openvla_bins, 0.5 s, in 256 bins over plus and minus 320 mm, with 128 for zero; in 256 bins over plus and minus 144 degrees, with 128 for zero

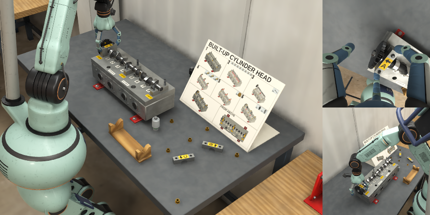R -261 -301 1964, -5 73 68, 63 55 -55, 99, tips 0 -64 147, 47 28 147, -46 28 147. Base. Camera 1988, 1 -78 -62

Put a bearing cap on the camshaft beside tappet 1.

128 128 128 128 128 128 180 128 128 128 131 130 128 124 130 128 128 128 128
